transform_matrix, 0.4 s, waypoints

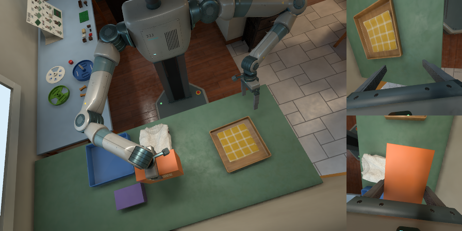R 692 -199 308, 0 -1 -100, 100 0 0, 100. L 420 403 139, 38 3 -93, -92 -7 -38, 128. Base. Camera 865 -5 1244, -40 -5 -91, 23 96 -16
right matrix: 0.002 1.000 -0.003 0.692 1.000 -0.002 -0.006 -0.199 -0.006 -0.003 -1.000 0.308; gripper: 0.100
left matrix: 0.078 -0.924 0.375 0.420 -0.997 -0.073 0.029 0.403 0.001 -0.377 -0.926 0.139; gripper: 0.128
base: 0.000 0.000 0.000

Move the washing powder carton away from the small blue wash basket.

right matrix: 0.001 1.000 -0.002 0.691 1.000 -0.001 -0.001 -0.047 -0.001 -0.002 -1.000 0.268; gripper: 0.090
left matrix: 0.079 -0.923 0.376 0.420 -0.997 -0.073 0.029 0.404 0.001 -0.377 -0.926 0.138
